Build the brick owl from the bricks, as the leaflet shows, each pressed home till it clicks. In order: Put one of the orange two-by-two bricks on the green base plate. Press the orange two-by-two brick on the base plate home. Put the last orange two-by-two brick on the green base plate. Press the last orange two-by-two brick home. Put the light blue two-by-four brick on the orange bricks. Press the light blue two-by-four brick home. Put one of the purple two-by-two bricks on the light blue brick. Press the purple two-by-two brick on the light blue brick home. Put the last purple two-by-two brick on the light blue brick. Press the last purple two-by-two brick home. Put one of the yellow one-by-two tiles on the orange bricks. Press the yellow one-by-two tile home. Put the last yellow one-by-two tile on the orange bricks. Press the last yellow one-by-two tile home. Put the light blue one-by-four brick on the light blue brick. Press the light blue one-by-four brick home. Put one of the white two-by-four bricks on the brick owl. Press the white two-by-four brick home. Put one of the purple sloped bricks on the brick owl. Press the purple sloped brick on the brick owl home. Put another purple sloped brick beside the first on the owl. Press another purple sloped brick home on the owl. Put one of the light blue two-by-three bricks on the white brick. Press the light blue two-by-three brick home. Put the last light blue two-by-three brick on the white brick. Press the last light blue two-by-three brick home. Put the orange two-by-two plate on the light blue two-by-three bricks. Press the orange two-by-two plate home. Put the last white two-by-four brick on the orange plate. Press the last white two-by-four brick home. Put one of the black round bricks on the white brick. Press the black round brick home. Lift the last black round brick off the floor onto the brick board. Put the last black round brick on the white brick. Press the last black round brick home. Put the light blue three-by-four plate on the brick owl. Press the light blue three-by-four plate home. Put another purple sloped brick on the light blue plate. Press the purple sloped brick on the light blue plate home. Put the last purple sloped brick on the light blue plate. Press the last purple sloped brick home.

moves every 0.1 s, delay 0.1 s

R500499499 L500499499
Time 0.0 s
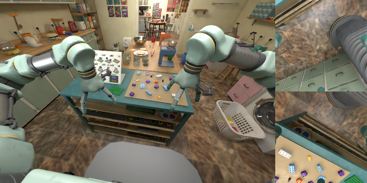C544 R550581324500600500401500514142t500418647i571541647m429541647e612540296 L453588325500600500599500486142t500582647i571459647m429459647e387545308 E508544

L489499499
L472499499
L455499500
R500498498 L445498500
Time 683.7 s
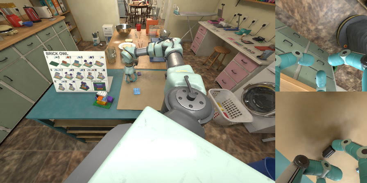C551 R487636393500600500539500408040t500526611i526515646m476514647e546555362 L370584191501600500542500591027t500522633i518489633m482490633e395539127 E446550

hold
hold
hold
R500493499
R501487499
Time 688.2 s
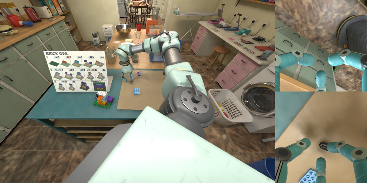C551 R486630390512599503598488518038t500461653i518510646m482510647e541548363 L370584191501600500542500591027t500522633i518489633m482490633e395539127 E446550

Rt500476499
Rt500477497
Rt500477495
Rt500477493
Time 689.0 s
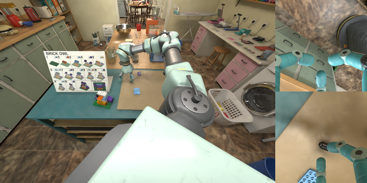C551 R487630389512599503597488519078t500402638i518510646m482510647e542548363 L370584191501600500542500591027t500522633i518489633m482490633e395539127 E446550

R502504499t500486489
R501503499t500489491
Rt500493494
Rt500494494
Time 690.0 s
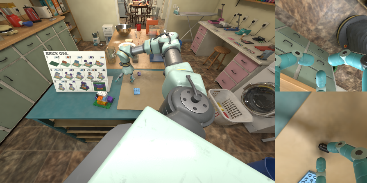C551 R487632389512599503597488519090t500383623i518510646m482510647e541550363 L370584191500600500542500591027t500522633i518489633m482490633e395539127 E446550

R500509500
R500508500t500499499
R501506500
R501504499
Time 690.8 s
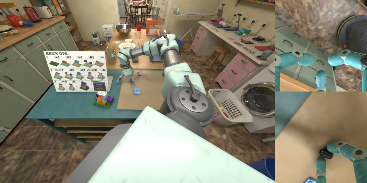C551 R487636390512599503597488519087t500388627i518510646m482511647e540551363 L370584191500600500542500591027t500522633i518489633m482490633e395539127 E446550

Rt500496496
hold
Rm499500500
hold
R500499500
R500498500
Rm499499501
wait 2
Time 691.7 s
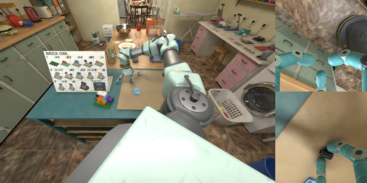C551 R486636390512599503597488519091t500382621i518510646m481510647e540551363 L370584191501600500542500591027t500522633i518489633m482490633e395539127 E446550

Rm500499500
Rm501499500
Rm502499499
Ri498499500m503499499
Rm503499499
Rm501500500
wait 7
Ri494497500m506497500
hold
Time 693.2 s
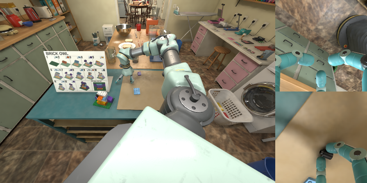C551 R486636390512599503597488519087t500382621i516509646m484509646e540551363 L370584191501600500542500591027t500522633i518489633m482490633e395539127 E446550

Ri495497500m505497500
Ri492496499m508496499
Ri491496499m509495498
Ri490496498m510495497
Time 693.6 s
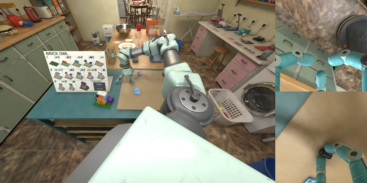C551 R486636390512599503597488519083t500382621i514507648m486507648e540551363 L370584191500600500542500591027t500522633i518489633m482490633e395539127 E446550

Ri487495494m513494494
Ri486496493m515495493
Ri487497494m515497493
Ri487499494m516499493
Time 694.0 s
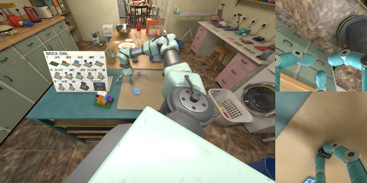C551 R486636390512599503597488519082t500382621i513506649m487505649e540551363 L370584192500600500542500591027t500522633i518489633m482490633e395539128 E446550

hold
hold
R500499500
R501498500
R501497500
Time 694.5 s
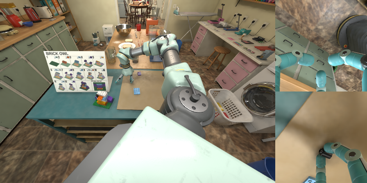C551 R486636390512599503597488519082t500382621i514507649m488507648e540551363 L370584192501600500542500591027t500522633i518489633m482490633e395539128 E446550

R501496499
R501494499
R501494499
R501495499
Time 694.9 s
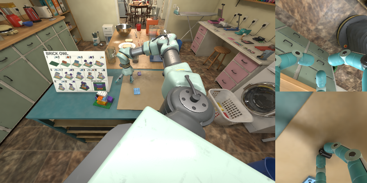C551 R487635390512599503597488519082t500382621i514507649m488506648e541550363 L370584191501600500542500591027t500522633i518489633m482490633e395539127 E446550

hold
hold
hold
R501499499499500504500
R502499500498500508500
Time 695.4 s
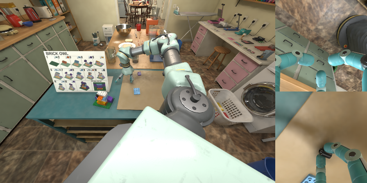C551 R487634390512599503597488519082t500382621i514507649m488506648e541550363 L370584191501600500542500591027t500522633i518489633m482490633e395539127 E446550

R504498500497500514500
R506497500496500518500
R507496500495500522500
R507496501495500524500
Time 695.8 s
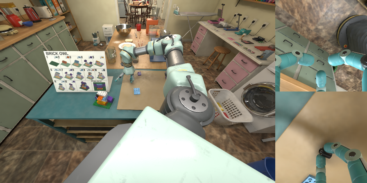C551 R487634390498600499598503519082t500382621i514507649m488506648e551552361 L370584191501600500542500591027t500522633i518489633m482490633e395539127 E446550

R507496501494500525500
R507496501494500525500
R507496501494500525500
R507497501495500525500
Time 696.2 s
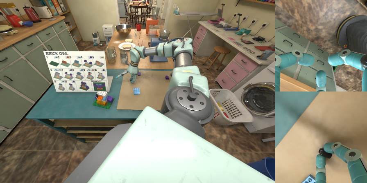C551 R488633390472596493594529518082t500382621i514507649m488506648e562554357 L370584191500600500542500591027t500522633i518489633m482490633e395539127 E446550

R507497501495501526500
R507498501495501526500
R507499501495501525500
R506499501495500525500
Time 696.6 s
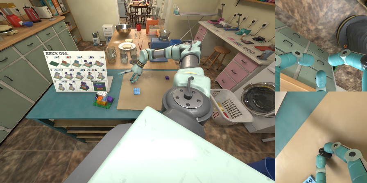C551 R489633390447584488582555516082t500382621i514507649m488506648e570556354 L370584191500600500542500591027t500522633i518489633m482490633e395539127 E446550

R506500502495500524500
R505500502495501524500
R504500502496501522500
R504501501496501521500
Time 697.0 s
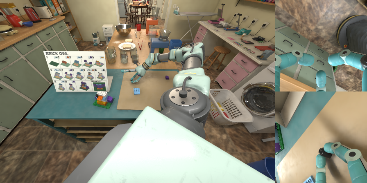C551 R490633390427567484566574512082t500382621i514507649m488506648e572558353 L369584192500600500542500591027t500522633i518489633m482490633e395539127 E446550

R503501500496500519500
R503501500497500517500
R502501501498500514500
R502500500499501511500
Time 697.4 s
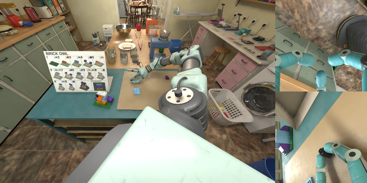C551 R491633391416550482550586509082t500382621i514507649m488506648e570562353 L369584191500600500542500591027t500522633i518489633m482490633e395539127 E446550

R501500500
hold
hold
hold
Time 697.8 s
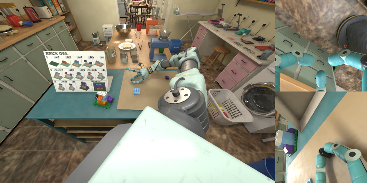C551 R491633391412544482543590508082t500382621i514507649m488506648e569563353 L370584191500600500542500591027t500522633i518489633m482490633e395539127 E446550

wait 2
R501499499
R501500498
R502500499
R502500499
R503500499
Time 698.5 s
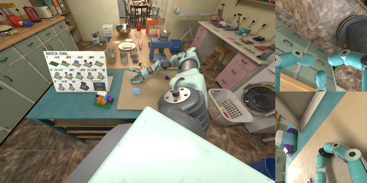C551 R491634391412544482543590508082t500382621i514506648m488506648e569563353 L370584191500600500542500591027t500522633i518489633m482490633e395539127 E446550

R503500499
hold
hold
hold
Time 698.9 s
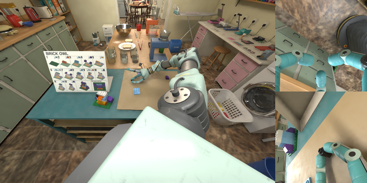C551 R492634391412544482543590508081t500382621i514506648m488506648e569563353 L370584191500600500542500591027t500522633i518489633m482490633e395539127 E446550

R502500500
hold
R503500500
hold
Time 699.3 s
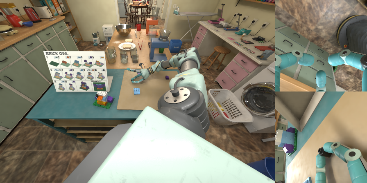C551 R492634391412544482543590508081t500382621i514506648m488506648e569563353 L370584191500600500542500591027t500522633i518489633m482490633e395539127 E446550

hold
hold
hold
Ri507504500m494504500
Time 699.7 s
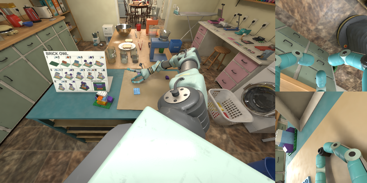C551 R492634391412544482543590508081t500382621i514506648m488506648e569563353 L370584191500600500542500591027t500522633i518489633m482490633e395539127 E446550

Ri506504499
Ri506504499m494504499
Ri506504500m493504500
Ri503503500m495503500
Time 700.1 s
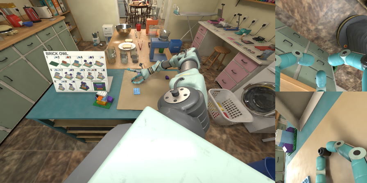C551 R493634391412544482543590508090t500382621i520509647m483509647e569563353 L370584192500600500542500591027t500522633i518489633m482490633e395539127 E446550

Rm497502500
Ri500503500
hold
Ri499503499
Ri499503499
hold
Ri500503501
Ri501503502
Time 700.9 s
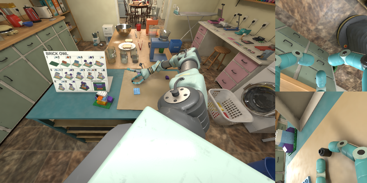C551 R493634391412544482543590508095t500382621i521512648m479512647e569563353 L370584191500600500542500591027t500522633i518489633m482490633e395539127 E446550

Ri502503503
R501498499
R502492499i501502502
R504485500i500501500
R506477501500499499500i499500498
R507473501501498497500i499499498
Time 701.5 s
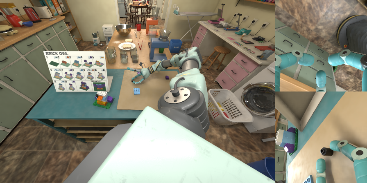C551 R494631391412544482543590508096t500382621i521513648m479512647e571561353 L369584192501600500542500591027t500522633i518489633m482490633e395539127 E446550

R504477500503496493500
R502484499506494488500
R498491498508492485500
R498494499509492483500
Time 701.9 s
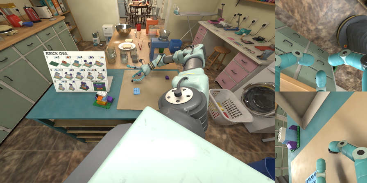C551 R494626391418554479552584515095t500382621i521513647m479512647e574558352 L369584191500600500542500591027t500522633i518489633m482490633e394539127 E446550

R497496500510492482500
R497496500510492482500
R497497499510492482500
R497497499510492482500
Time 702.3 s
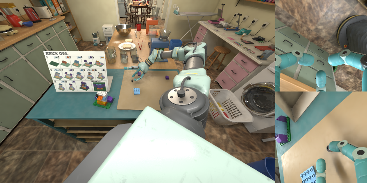C551 R494626391432570479565571528095t500382621i521513647m479512647e573556352 L370584191500600500542500591027t500522633i518489633m482490633e395539127 E446550

R497497499510492482500
R497497499510492482500
R497497499510491482500e484495509
R496497499510491482500
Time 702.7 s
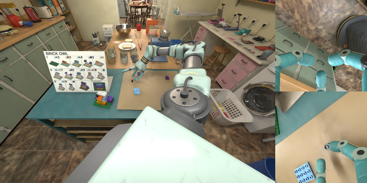C551 R493626391449584482574554540095t500382621i521513647m479512647e570555354 L369584191500600500542500591027t500522633i518489633m482490633e395539127 E446550

R496497499509491481500
R496498499509492481500
R496498498510492481500
R497498498510492482500
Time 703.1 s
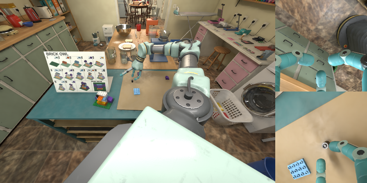C551 R492626391469594486579534552095t500382621i521513647m479512647e565554357 L370584191501600500542500591027t500522633i518489633m482490633e395539127 E446550

R496498498510492482500
R497498499510492482500
R496498498510492482500
R497498498509492483500
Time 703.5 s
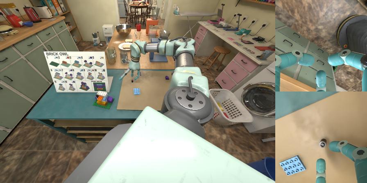C551 R492626391488599495578512561095t500382621i521513647m479512647e558553359 L370584191500600500542500591027t500522633i518489633m482490633e395539127 E446550

R497498498507494487500
R499498499
hold
hold
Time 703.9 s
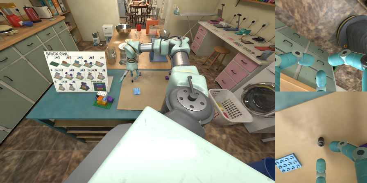C551 R491626391500600500576500566095t500382621i521513647m479512647e554552360 L370584191501600500542500591027t500522633i518489633m482490633e395539127 E446550

hold
hold
Rt500512512i521512502m479513502
Rt500542525i538522502m462522502
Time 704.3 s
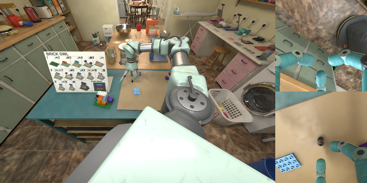C551 R491626391500600500575500566100t500385625i525515648m474515648e553552360 L370584191500600500542500591027t500522633i518489633m482490633e395539127 E446550

Rt500528519i540522500m460523500
Rt500519510i528515497m473516497
Rt500505503i517510496m483510496
hold
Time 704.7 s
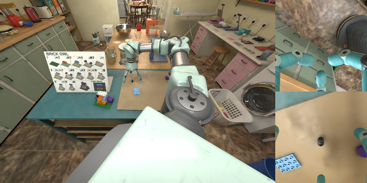C551 R491626391500600500575500566141t500417646i566538648m434538648e553552360 L370584191501600500542500591027t500522633i518489633m482490633e395539127 E446550

Rt500501501
hold
Ri501500500
R501500499t500505500i497498500m504498500
R500504499t500513500i490494500m510494500
R500509499i490494500m510494500
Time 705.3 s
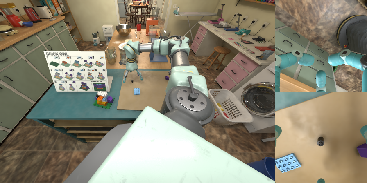C551 R491626391500600500575500566141t500421647i568540647m432539647e553552360 L370584191501600500542500591027t500522633i518489633m482490633e395539127 E446550

R500512499t500509499i491495499m509494499
R500514499t500506500i491495500m510494500
R501513499t500505500i490494500m510494500
R501512499t500506500i490494500m511494500
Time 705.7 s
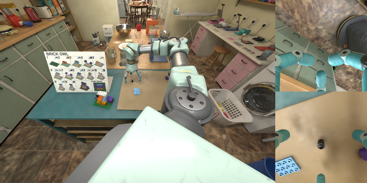C551 R491630391500600500575500566112t500434647i555532647m446531647e553554361 L370584191501600500542500591027t500522633i518489633m482490633e395539127 E446550

R501510499t500507500i490494500m510494500
R500508499t500508500i490494500m510494500
R500505499t500508500i490494499m511494497
Rt500508500i490494495m511494493
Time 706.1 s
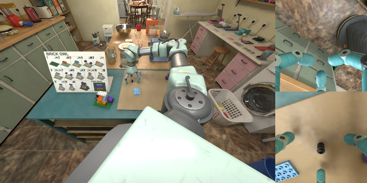C551 R491634391500600500575500566087t500443647i543525647m458524647e552555361 L370584191500600500542500591027t500522633i518489633m482490633e395539127 E446550

Rt500509499i490494490m511494488
Rt500509500i489494488m510494489
Rt500512494i490494491m509495493
Rt500512490i491495495m509495497
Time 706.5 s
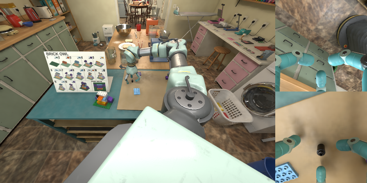C551 R491634391500600500575500566057t500454646i528516635m473516634e552555361 L370584191500600500542500591027t500522633i518489633m482490633e395539127 E446550

Rt500512487i492495498m511494499
Rt500511492i489494500m510494500
Rt500508496i491495500m504498500
Rt500506499i496497500m504498500
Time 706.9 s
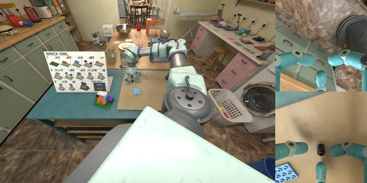C551 R491635391500600500575500566029t500471633i517510633m484509633e552555361 L370584191500600500542500591027t500522633i518489633m482490633e395539127 E446550

Rt500505500i497498500
Rt500505500
Rt500507500
Rt500506500
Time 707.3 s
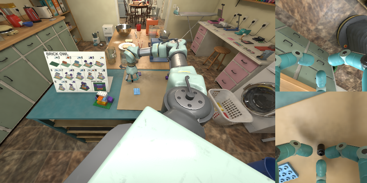C551 R491634391500600500575500566020t500477633i513507633m487508633e552555361 L370584191501600500542500591027t500522633i518489633m482490633e395539127 E446550

Rt500505500
Rt500501499i498499499m502499499
Rt500503497i494497496m506497496
Rt500502500i500501500m499500500
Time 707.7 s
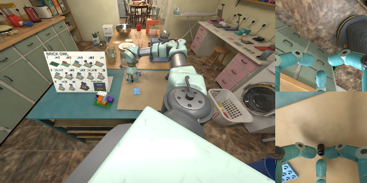C551 R491634391500600500575500566014t500483632i512507632m488507632e552555361 L370584191501600500542500591027t500522633i518489633m482490633e395539127 E446550

Ri502501501m498501501
hold
Rt500496501i505503501m495503501
Rt500496500
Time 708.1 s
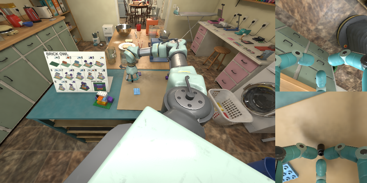C551 R491634391500600500575500566014t500485632i513507632m487507632e552555361 L370584191500600500542500591027t500522633i518489633m482490633e395539127 E446550

hold
Ri502501500
hold
hold
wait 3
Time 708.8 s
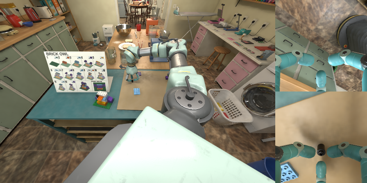C551 R491634391500600500575500566023t500481632i517510633m483510633e552555361 L370584191500600500542500591027t500522633i518489633m482490633e395539127 E446550

R501500499
R501501499
R501502499
R500502499
R500502500
R500502500
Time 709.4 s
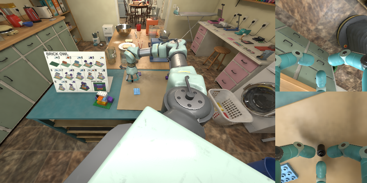C551 R491635391500600500575500566023t500481632i517510633m483510633e552556361 L370584191500600500542500591027t500522633i518489633m482490633e395539127 E446550

hold
hold
hold
Rt500501500i499499500m501500500
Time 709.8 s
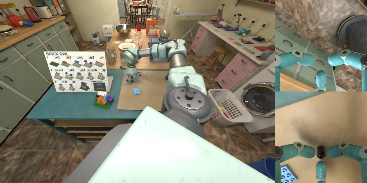C551 R491636391500600500575500566023t500481632i517510633m483510633e552556361 L370584191500600500542500591027t500522633i518489633m482490633e395539127 E446550

Rt500505500i495497500m504497500
hold
Rt500504500i495497500m504497500
Rt500499500i498499499m501499499
Rt500502498i496498497m504498497
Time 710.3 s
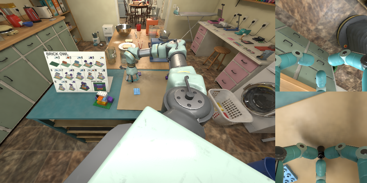C551 R491636391500600500575500566012t500486632i512507633m487507633e551556361 L370584191500600500542500591027t500522633i518489633m482490633e395539127 E446550

Rt500502500i499499500m502499500
Rt500501500i498499499m502499499
Rt500502499i496497498m504498498
Ri495497497
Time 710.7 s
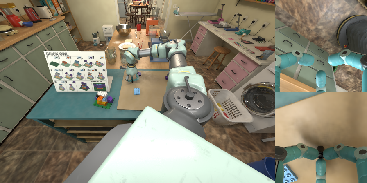C551 R491636391500600500575500566010t500486632i511506632m489506632e552556361 L370584191500600500542500591027t500522633i518489633m482490633e395539127 E446550

Rt500503498m505498497
hold
hold
hold
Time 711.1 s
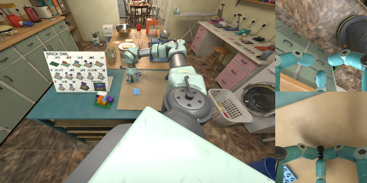C551 R491636391500600500575500566010t500486632i511506632m489506632e552556361 L370584191500600500542500591027t500522633i518489633m482490633e395539127 E446550

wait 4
R501497499
R501496499
R501494499
R501492499
R500491499
